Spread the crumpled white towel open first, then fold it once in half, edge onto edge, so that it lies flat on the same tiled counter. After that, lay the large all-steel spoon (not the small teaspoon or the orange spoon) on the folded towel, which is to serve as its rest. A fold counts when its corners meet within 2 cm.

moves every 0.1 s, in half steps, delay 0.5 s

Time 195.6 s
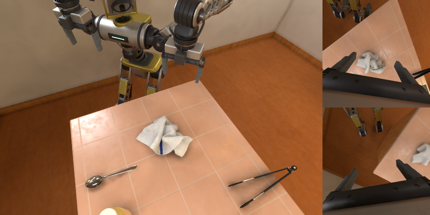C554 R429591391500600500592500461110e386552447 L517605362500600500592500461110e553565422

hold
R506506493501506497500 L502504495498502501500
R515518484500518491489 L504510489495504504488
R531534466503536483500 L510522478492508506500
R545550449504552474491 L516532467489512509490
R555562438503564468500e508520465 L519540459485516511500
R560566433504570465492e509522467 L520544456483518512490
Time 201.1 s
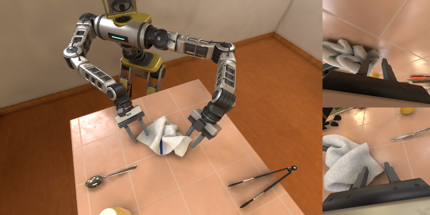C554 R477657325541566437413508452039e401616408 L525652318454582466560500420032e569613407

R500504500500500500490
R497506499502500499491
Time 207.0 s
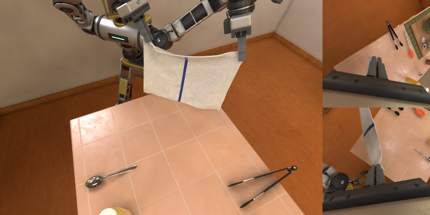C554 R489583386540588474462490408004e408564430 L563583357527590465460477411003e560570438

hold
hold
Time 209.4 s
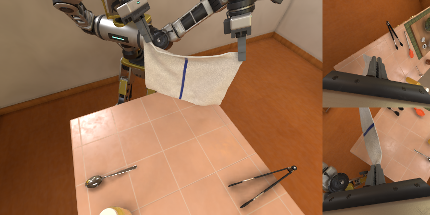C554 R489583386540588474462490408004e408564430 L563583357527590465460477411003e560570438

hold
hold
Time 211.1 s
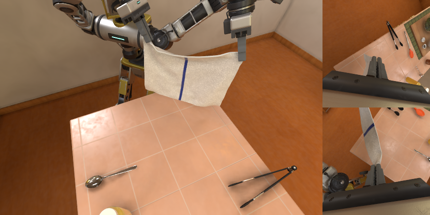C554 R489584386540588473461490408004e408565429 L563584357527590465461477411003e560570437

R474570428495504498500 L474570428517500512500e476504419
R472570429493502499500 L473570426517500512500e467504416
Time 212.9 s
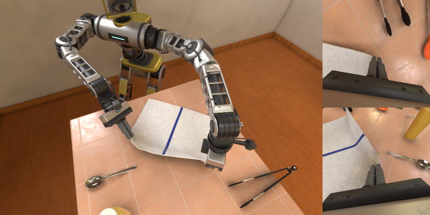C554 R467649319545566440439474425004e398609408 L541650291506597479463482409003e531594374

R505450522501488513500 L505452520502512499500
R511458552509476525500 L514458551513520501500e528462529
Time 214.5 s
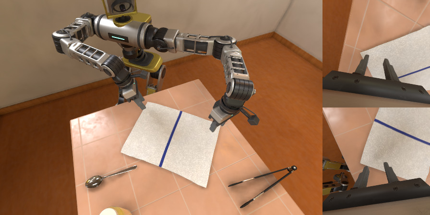C554 R480647365540592494522484404043e399600410 L555647335494600497413493451043e568618406

hold
R500500500 L503502501
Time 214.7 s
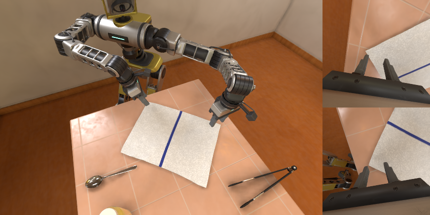C554 R482648371540592502529489405043e400601410 L557649340492600496410491458043e568627408

R505512498500502496500 L506512495
R511524495502502490500 L510526489500502500500
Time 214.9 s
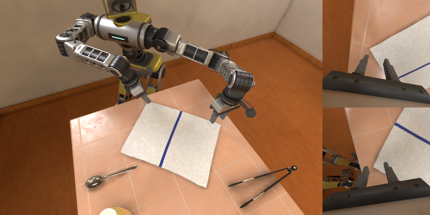C554 R483649373539592505532491406043e401601410 L558650343492600496409491460043e569627409

R513536494504502489500 L511536486500504500500
R511542495504502489500 L509542487
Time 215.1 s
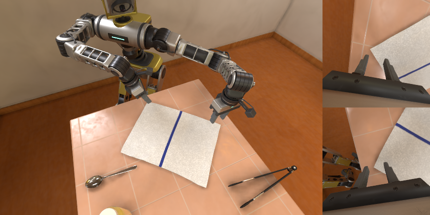C554 R483649373539592505532492406043e401601410 L558650343492600496409491460043e569627409

R507532497 L506532493500502500500
R502518499 L503518497
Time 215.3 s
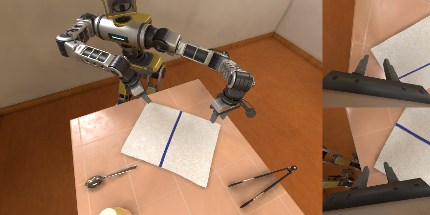C554 R483649373540592505532491406043e401602409 L558650343492600496409491460043e569627409

hold
L500504500
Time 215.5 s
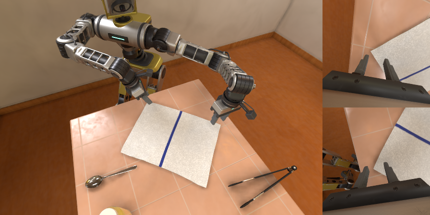C554 R485652373544590506531491405043e400606409 L559653341492600496408491461043e569628409

R500504500500500500490 L500504500500500500460
R500504500500500500490 L500504500500500500460
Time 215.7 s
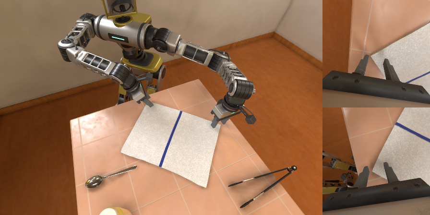C554 R486657372547588507530492405043e400609408 L560658340492600497408491462043e569629409

R500504500500500500490 L500504500500500500460
R500504500500500500490
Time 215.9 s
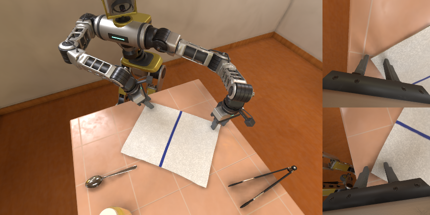C554 R486658372547588507530491405042e400609408 L560659340492600497408491462043e569629409

R500504500501500502490 L500504500501500502500
R500504500501500502490 L502504499502500499494
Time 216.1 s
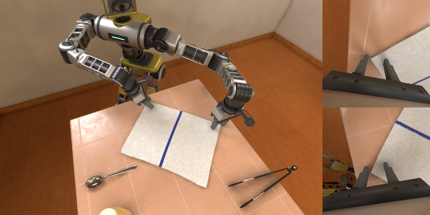C554 R486658372547588507530491405043e400609408 L560659340492600497408491462043e569629409

R500504500501500502492
R498504501501500502493
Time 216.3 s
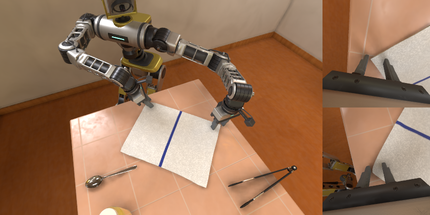C554 R486658372547588507530491405029e400609408 L560659340492600496408492462043e569629409

hold
hold
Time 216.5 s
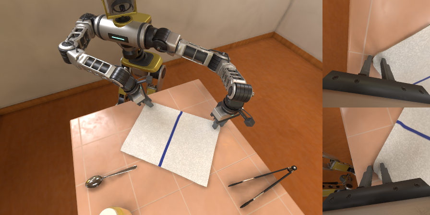C554 R486658372548588506530491405016e400609408 L560659340492600496408491462003e569629409

hold
hold
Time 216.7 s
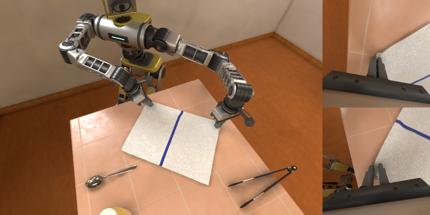C554 R486658372548588506530490405008e400609408 L560659340492600497408491463004e569628409

hold
hold
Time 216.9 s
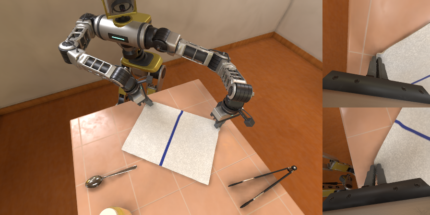C554 R486658372548588506530490405007e400609408 L560659340492600497408491463004e569628409

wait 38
R497494497495512504500 L500492496501490497500
R493480490489524509500e492454506 L499478492504478494500
R489462476485538511500e497430512 L494458481504462489500
R486448465484550509500e501426517 L486442469504450489500
R479444453492552501500 L481440458506446493500
R474446444500550496500 L478444446503444497500
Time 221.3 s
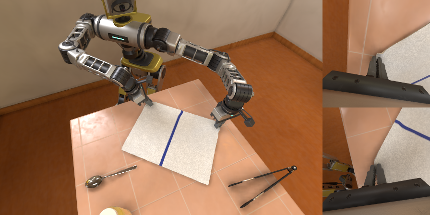C554 R486658372548588505529490405006e399608409 L560659340492600497408491462004e569627409

R473454435502544490500 L473452435499450498500
R474464433500538489500 L471462432500458500500
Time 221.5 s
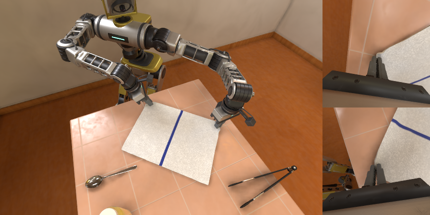C554 R485655370544590495518486403006e399600410 L560656338495600498413495452004e569621407

R470478428495530489500 L470478428498466501500
R470494428491520491500 L468494424497476499500
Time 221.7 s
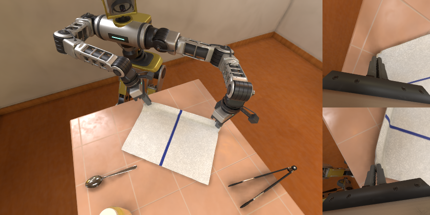C554 R484649366540590482499481402006e399594411 L558649335499600500424499435004e566607403

R470512430488514492500 L472512429496486500500
R475528435486508493500 L473528435493494499500
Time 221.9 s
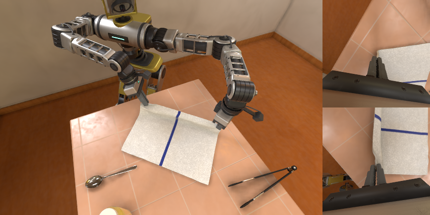C554 R481643359538589475480482404006e400592412 L555643328500600500440501420004e560595397

R480534446487504495500 L480536446490498498500
R482536455488502499500 L482536455490500498500
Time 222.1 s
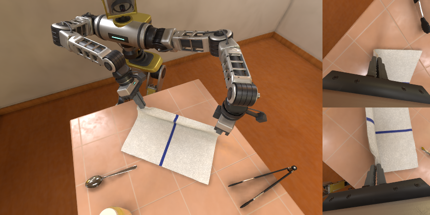C554 R478639351538587470466483407006e400592412 L552639320500600501452501412003e551590390

R489528470491502500500 L489526470492500497500
R493518484495502498500 L494516483495500498500
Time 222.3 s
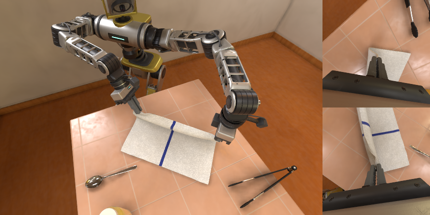C554 R474639343539585464460481411006e399595411 L548639312501600500460500409003e543590382

R495506494 L499508492496500500500
R498502496
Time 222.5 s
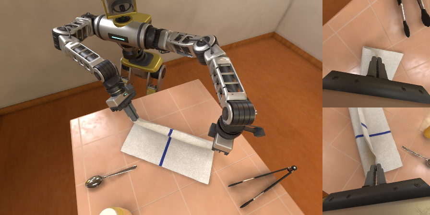C554 R471643336540582459457477413006e399598410 L545643305501600497461498408003e538593378

R500500500498500501500 L502500499
hold
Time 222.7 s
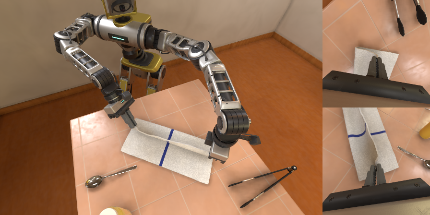C554 R469647332540580455456474414006e399601410 L543647301502600494461495408003e535595376

hold
hold
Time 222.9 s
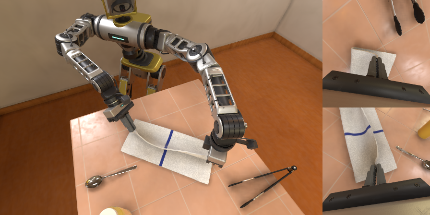C554 R469648330540579454455473415006e399602410 L543648299502600492461494408003e535595376

hold
hold
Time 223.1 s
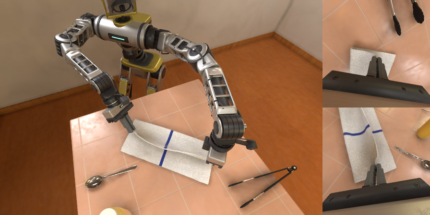C554 R469648330540579454455473415006e399602410 L543648299502600492461493408003e535595376

hold
R499500492497500499500 L497500493497500499500
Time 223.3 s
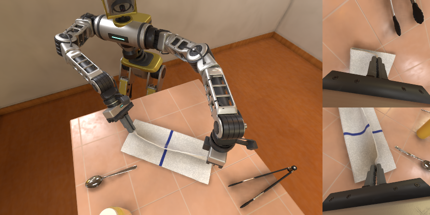C554 R469648330540579453455472415006e398601410 L543648299502600492461493408003e535595376

R494500483495500498500 L493500484493498499500
R489502472490500498500 L489500470488498497500
R485500463484500498500 L486500460482498495500
R484504461484502498500 L484504459480498496500
R485510463486502498500 L485508463481498497500
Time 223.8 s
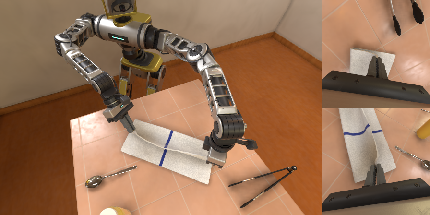C554 R469648329540578453455472415006e398602409 L543648299502600491461492408003e535595376

R492518473488500499500 L489518472488498499500
R494522481493500499500 L494524481493500499500
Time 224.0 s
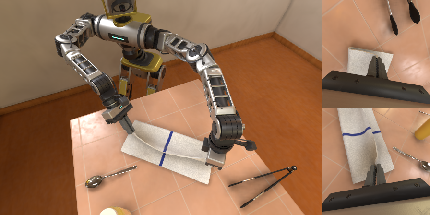C554 R467648326541576450455469416006e398603409 L542648296504599486462489408003e534596375

R495520489495500498500 L497520488
R498514495 L500514496
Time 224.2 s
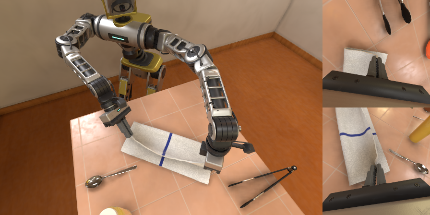C554 R466649322541573445454464418006e398605409 L540649291505598479462483409003e533596375

hold
R500502500 L500502500
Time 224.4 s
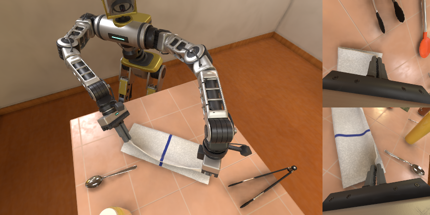C554 R465651319542570442454461420006e399607409 L538651288506597475463479410003e532597374

hold
hold
